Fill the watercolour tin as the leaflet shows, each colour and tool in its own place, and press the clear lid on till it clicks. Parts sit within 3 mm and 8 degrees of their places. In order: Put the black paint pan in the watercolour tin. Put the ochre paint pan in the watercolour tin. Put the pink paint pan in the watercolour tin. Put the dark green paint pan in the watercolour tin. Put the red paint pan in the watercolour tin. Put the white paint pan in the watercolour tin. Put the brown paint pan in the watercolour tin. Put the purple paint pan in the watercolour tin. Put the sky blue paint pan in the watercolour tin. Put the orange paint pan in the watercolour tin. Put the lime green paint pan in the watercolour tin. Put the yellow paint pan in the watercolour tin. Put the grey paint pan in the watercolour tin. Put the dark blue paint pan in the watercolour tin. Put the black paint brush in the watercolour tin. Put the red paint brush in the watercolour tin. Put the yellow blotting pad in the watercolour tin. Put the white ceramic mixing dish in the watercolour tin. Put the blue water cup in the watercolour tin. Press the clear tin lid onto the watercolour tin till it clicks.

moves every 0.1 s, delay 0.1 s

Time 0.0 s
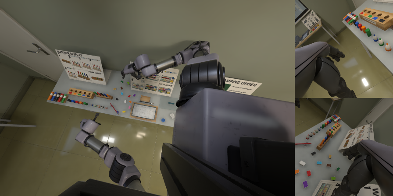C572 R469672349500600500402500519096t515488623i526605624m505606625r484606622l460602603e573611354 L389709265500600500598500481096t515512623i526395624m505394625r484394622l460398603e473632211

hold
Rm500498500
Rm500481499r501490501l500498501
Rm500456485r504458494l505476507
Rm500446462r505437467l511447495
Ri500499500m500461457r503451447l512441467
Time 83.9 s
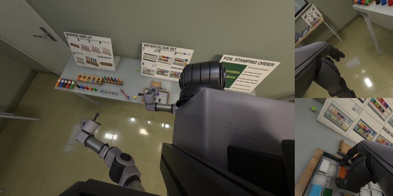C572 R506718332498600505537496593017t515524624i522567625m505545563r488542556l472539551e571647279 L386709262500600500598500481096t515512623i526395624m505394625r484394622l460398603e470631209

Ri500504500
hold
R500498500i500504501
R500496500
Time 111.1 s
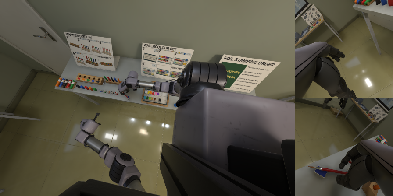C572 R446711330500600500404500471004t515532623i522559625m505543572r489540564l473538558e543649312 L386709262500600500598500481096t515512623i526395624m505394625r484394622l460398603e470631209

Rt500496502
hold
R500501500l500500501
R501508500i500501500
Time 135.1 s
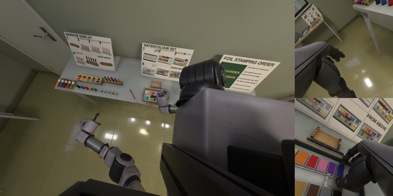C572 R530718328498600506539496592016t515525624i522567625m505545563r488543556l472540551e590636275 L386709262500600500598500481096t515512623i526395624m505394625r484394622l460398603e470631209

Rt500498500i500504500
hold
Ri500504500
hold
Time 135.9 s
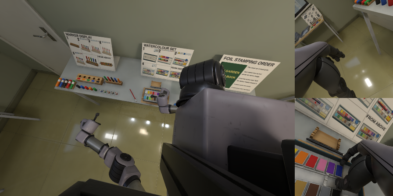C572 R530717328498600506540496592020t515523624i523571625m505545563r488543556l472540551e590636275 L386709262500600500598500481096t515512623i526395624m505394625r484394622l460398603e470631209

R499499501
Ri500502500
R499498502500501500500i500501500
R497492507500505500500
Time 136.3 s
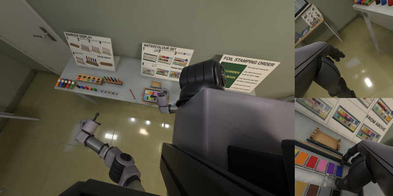C572 R530717328498600506540496592020t515523624i523571625m505545563r488543556l472540551e590636275 L386709262500600500598500481096t515512623i526395624m505394625r484394622l460398603e470631209

R494487515499510500500i500501501m500499512r501497511l501497509
R487490529497520500500t500504500i500497500
R482496539496527499500
R481498539497526499500i499495500r500500502
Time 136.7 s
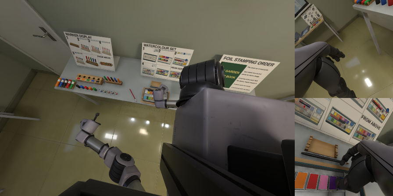C572 R526713337498600503559498581017t515525624i523570625m505543573r489540565l473537559e587639284 L386709262500600500598500481096t515512623i526395624m505394625r484394622l460398603e470631209

R486499531497521499500t500503500i500496500
R492499517498513499500t500503500i500496500
R497499506i500495500
Rt500503500i500496500
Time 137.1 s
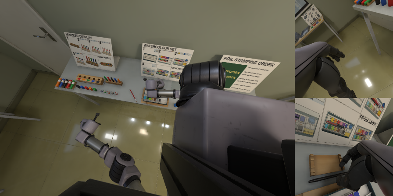C572 R521712347500600500577500563010t515529624i522565625m505544574r489540566l473537560e576643303 L385709263500600500598500481096t515512623i526395624m505394625r484394622l460398603e470631209

R500500500500500500500t500503500i500495500
Rt500503500i500495500
R500500500t500503500i500495500
Rt500503500i500495500
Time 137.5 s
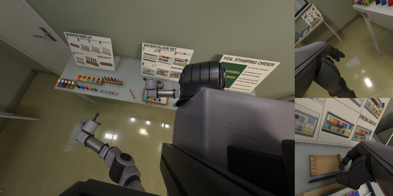C572 R521712347500600500577500563004t515532624i521559626m505544574r489540566l473537560e575643303 L386709262500600500598500481096t515512623i526395624m505394625r484394622l460398603e470631209

Rt500503500i500495500
Rt500503500i500495500
Rt500504501i500495500
Rt500504500
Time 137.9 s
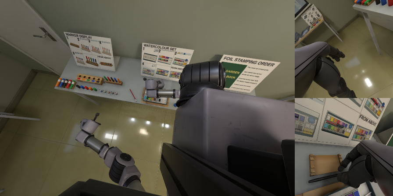C572 R521712347500600500577500563000t515536624i521553626m505544574r489540566l473537560e575643303 L386709262500600500598500481096t515512623i526395624m505394625r484394622l460398603e470631209

Rt500505500
Ri500498499
Rt500505498i499493497m500500499r500500499l500500499
Rt501510497i499489496m500500497r500500497l500500497
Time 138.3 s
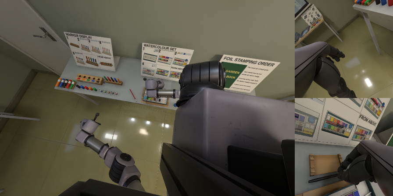C572 R521712347500600500577500563000t515540625i521551626m505544574r489540566l473537560e575643303 L386709262500600500598500481096t515512623i526395624m505394625r484394622l460398603e470631209

Rt502513495i499486494
Rm500500497r500500497l500500497
R500501500m500500497r500500497l500500498
R500508500t503512496i499488495m500500497r500500497l500500498
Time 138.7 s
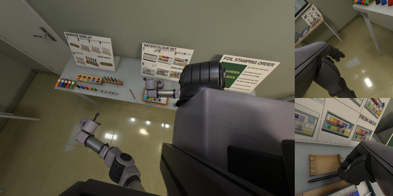C572 R521712347500600500577500563000t514541624i520548625m505544571r489540563l473537556e575643303 L386709262500600500598500481096t515512623i526395624m505394625r484394622l460398603e470631209

R500516500500501500500m500500497r500500497l500500498
R500516499m500500497r500501497l500500498
R500512499t502508498i499494498m500500497l500501498
R500507500t503506499i500497499m500500499r500501500l500501499
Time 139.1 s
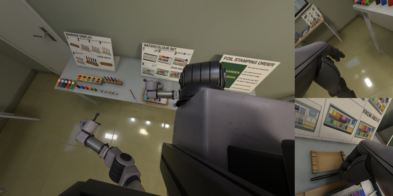C572 R521718347500600500578500563000t513541624i520547625m505544567r488541559l473537554e573644302 L386709262500600500598500481096t515512623i526395624m505394625r484394622l460398603e470631209

R499504500t502505499i500498499m500500502r500500502l500501501
R495502500t502504499i500499500m500500504r500499504l500500503
R489502500t502510497i499490496m500500501r500500501l500500501
R481501501t502503499i500501500
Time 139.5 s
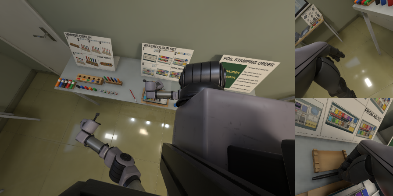C572 R520719347500600500578500563000t513540625i521549625m505544569r489541561l473538555e572645301 L386709262500600500598500481096t515512623i526395624m505394625r484394622l460398603e470631209

R475501503t502504499i500499500m500500501r500500501l500500501
R472501504t502503499i500501500m500500503r500499503l500500503
R471501504t502508498i499495498m500500504r500499503
R471501504t503515495i499486494m500500499r500500499l500500499
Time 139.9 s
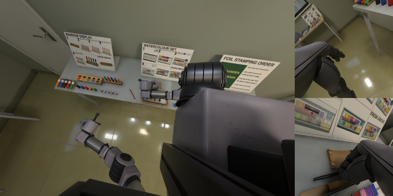C572 R509719349500600500578500563000t513541624i521551626m505544570r489540563l473538557e563648301 L386709263500600500598500481096t515512623i526395624m505394625r484394622l460398603e470631209

R471501504m500500497r500500497
R469501505l500500498
R471501504m500500497r500500497l500500498
R472501504m500500497l500501498
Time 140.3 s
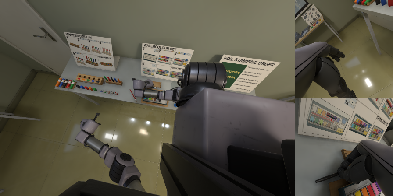C572 R497719351500600500578500563000t512543624i521549625m505544568r489540560l473538555e550651301 L385709262500600500598500481096t515512623i526395624m505394625r484394622l460398603e470631209

R472501504m500500497r500501497l500501498
R476501503t504512496m500500497l500501498
R483500502i499488495m500501498l500501498
R490498501m500501498r500501499
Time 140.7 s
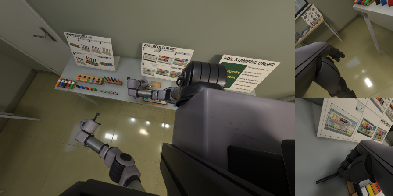C572 R486719352500600500578500563000t512543624i521549625m505544564r488541557l472539552e539652301 L386709262500600500598500481096t515512623i526395624m505394625r484394622l460398603e470631209

R496495501t504510496i499489495
R500487500t503503499i500497499m500500502r500501501l500500501
R501480500t504506498i500493497m500499504r500499503l500499502
R500485500t504511496i499488495m500500502r500500501l500499501
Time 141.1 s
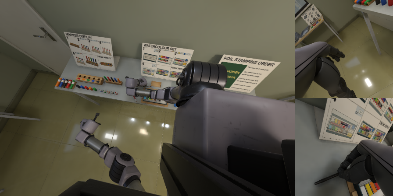C572 R485715352500600500578500563000t513542624i521550625m505545564r488542557l472540552e537652301 L386709262500600500598500481096t515512623i526395624m505394625r484394622l460398603e470631209

R500494501t504513495i499487494m500500499l500500499
R500499500r500501498
Rt504512496m500500498
Ri499488495
Rt504506498i500496498
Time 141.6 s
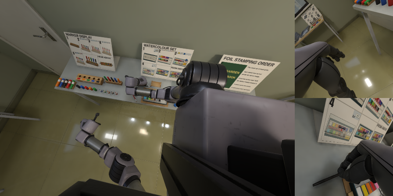C572 R484713353500600500578500563000t512543624i521549625m505545564r488543557l472540552e538652302 L386709262500600500598500481096t515512623i526395624m505394625r484394622l460398603e470631209

Rt501488503i501516504m500500502r500500501
Rt502472504i504538504m500500506r500499504l500499502
Rt497450500i505549500r500497507l500499504
Rt502460498m500500506r500498507l501498506
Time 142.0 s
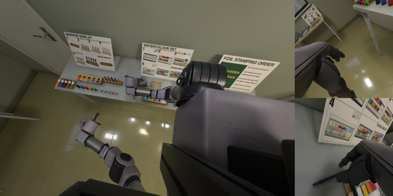C572 R484713353500600500578500563020t514525627i523576630m505544567r488542559l473539553e538652302 L386709262500600500598500481096t515512623i526395624m505394625r484394622l460398603e470631209

Rt502472496i502520496m500500505r500499505l500499506
Ri501509497m500499504r500500503
hold
hold
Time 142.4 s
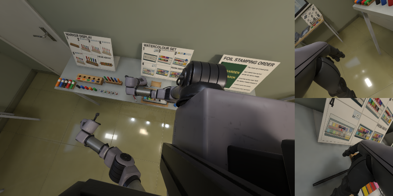C572 R484713353500600500578500563070t515489623i526603625m505544573r489540566l473538559e538652302 L386709262500600500598500481096t515512623i526395624m505394625r484394622l460398603e470631209

Ri500501500
hold
Rt500505501i499495501
R501502500500495500500t500509501i499491501
R503504500500488500500t500511501i499489501
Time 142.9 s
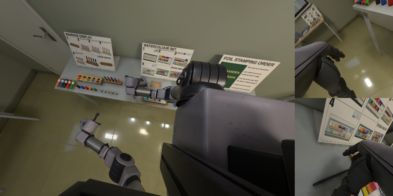C572 R484713353500600500578500563069t515489623i526603625m505543574r489540566l473538560e538652302 L386709262500600500598500481096t515512623i526395624m505394625r484394622l460398603e470631209

R505506500500481500500t500510500i499490500
R506507500500476500500t500510495i499490495
R506508500500474500500t500511490i499490490
R506508500500475500500t500510487i499491487
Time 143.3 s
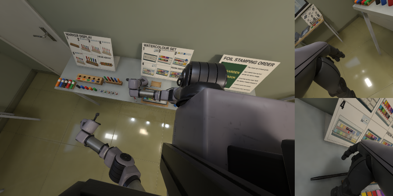C572 R486715353500600500559500581047t515504624i524588625m505543574r489540566l473538560e545652300 L386709262500600500598500481096t515512623i526395624m505394625r484394622l460398603e470631209

R504507500500478501500t500510489i499491489
R504505500500483501500t500510494i499491494
R502502500500490500500t500510497i499490498
R501501500t500509499i499490500
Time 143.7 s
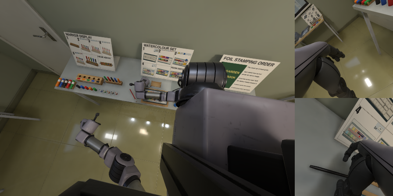C572 R488718353500600500531500595027t515518610i523575610m505543574r489540566l473538560e555651299 L386709262500600500598500481096t515512623i526395624m505394625r484394622l460398603e470631209

Rt500509500i499495500
Rt500507500i499495500
Rt500496499i500498499
Rt500493499
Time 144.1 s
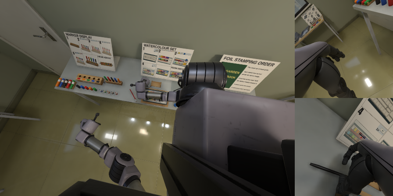C572 R488718353500600500527500596011t515529609i523566610m505543574r489540566l473538560e556651299 L386709262500600500598500481096t515512623i526395624m505394625r484394622l460398603e470631209

Rt500497500i500498500
Rt500503500
hold
Rt500505500
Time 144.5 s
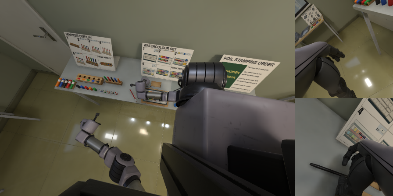C572 R488718353500600500527500596013t515525608i522563610m505543574r489540566l473538560e556651299 L386709262500600500598500481096t515512623i526395624m505394625r484394622l460398603e470631209

Rt501502500i500498499r500500499
Rt500499500i500500499r500501500
Rt500501500i500501500r500500501
Rt500502499i500499499r500500499l500500499
Rt501504499i500496499m500500497r500500497l500500497
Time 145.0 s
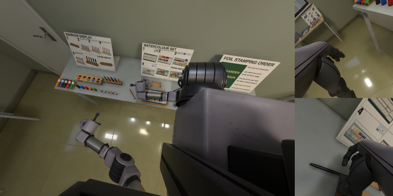C572 R488718353500600500527500596010t516528608i522562609m505543574r489540566l473538560e556651299 L386709262500600500598500481096t515512623i526395624m505394625r484394622l460398603e470631209

Rt500500501i500501500m500500501r500499500l500499500
R500501500t499500501i500502501m500500501r500500501l500500501
R500507499r500500502
R500514499500500501500
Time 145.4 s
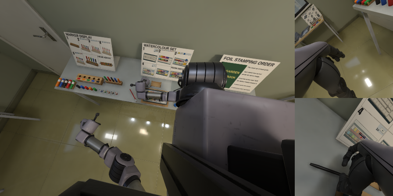C572 R488718353500600500527500596007t516530609i522562609m505543574r489540565l473537559e556651299 L386709262500600500598500481096t515512623i526395624m505394625r484394622l460398603e470631209

R500516499
R500513500
R500508500
hold
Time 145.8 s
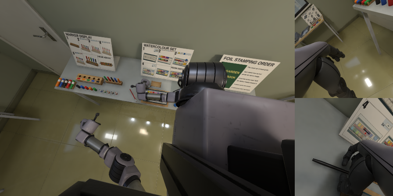C572 R488724352500600500527500596007t515530609i522563609m505543574r489540566l473538559e554651298 L386709262500600500598500481096t515512623i526395624m505394625r484394622l460398603e470631209

Rt501500500
R500502499t501501500i500499500
Rt501505500i500496500
hold
R501502499i500496501
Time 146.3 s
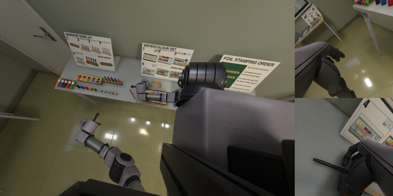C572 R488725352499600500527500596005t516532608i522561609m505543574r489540566l473538559e553651297 L386709263500600500598500481096t515512623i526395624m505394625r484394622l460398603e470631209

Ri500496501
Rt500502501i500496501
Ri500496501
Rt500503500i500496500
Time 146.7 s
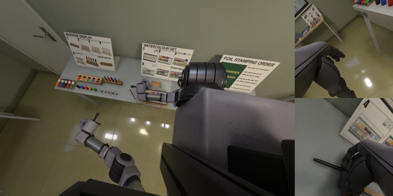C572 R488725353499600500527500596000t516536608i522556609m505543574r489540566l473538559e554651297 L386709263500600500598500481096t515512623i526395624m505394625r484394622l460398603e470631209

Rt500500499i500499499
Rt500503498i500498498m500500498r500500497l500500498
R501500499m500500497
R501495499i500497499m500500497r500500497l500500497
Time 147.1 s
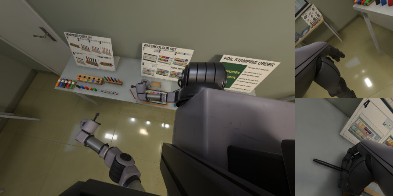C572 R488725353499600500527500596000t516537607i522554609m505543574r489540566l473538559e554651297 L386709262500600500598500481096t515512623i526395624m505394625r484394622l460398603e470631209

R502486497500501500500m500500497r500500497
R505478494m500500497r500500497l500500498
R512478484500502501500t501503499i500496498m500500497r500500497l500500498
R521483473500504501500m500500497r500501497l500500498
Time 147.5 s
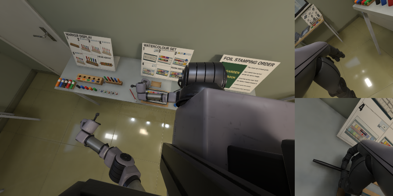C572 R489719351499600500528500596000t515537607i521554609m505544569r489540561l473538556e556651297 L386709262500600500598500481096t515512623i526395624m505394625r484394622l460398603e470631209

R527491465500505502500m500500497l500501498
R528497463500505502500
R528501464500504501500m500501498r500501499l500501499
R527502464500504501500
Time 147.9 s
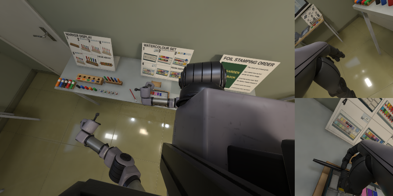C572 R499714338497600500534501594000t516537607i521553609m505544566r488541558l473539553e567649286 L386709262500600500598500481096t515512623i526395624m505394625r484394622l460398603e470631209

R523505469500504501500
R517508478500503501500
R509506488
R503502496
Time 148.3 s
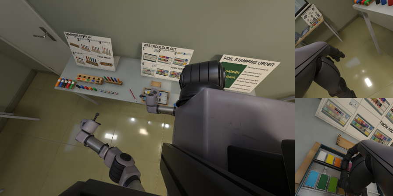C572 R509716325495600501539501592000t516537607i521553609m505545564r488542558l473539553e574645272 L386709262500600500598500481096t515512623i526395624m505394625r484394622l460398603e470631209

hold
hold
R500504501500499501500
R500507502
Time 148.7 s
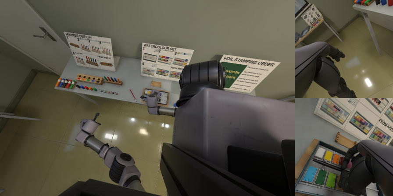C572 R510717324495600501539501592000t516537607i521553609m505545564r488542558l473539553e575644271 L386709262500600500598500481096t515512623i526395624m505394625r484394622l460398603e470631209

R500507501
R499505500t501502500i500497499
Rt500501500i500499500
R500501500t500499500i500501500
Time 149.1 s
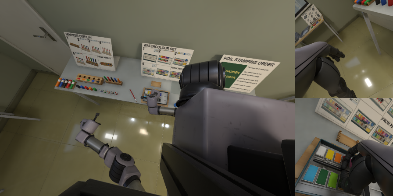C572 R510720324494600501538502592000t516537608i521553609m505545564r488542558l473539553e575645272 L386709262500600500598500481096t515512623i526395624m505394625r484394622l460398603e470631209

hold
Rt500499500i500501500
Rt500497500i500505500m500499503r500499503l500499502
Rm500500506r500499505l500499504
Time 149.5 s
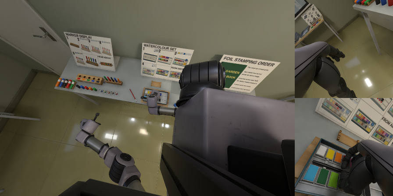C572 R510720324494600501538502592000t516536608i522554609m505545564r488542558l473539553e575645272 L386709262500600500598500481096t515512623i526395624m505394625r484394622l460398603e470631209

Rm500500506r500499506l500499505
Rm500500506r500499505
Rl500500503
Rt500500501
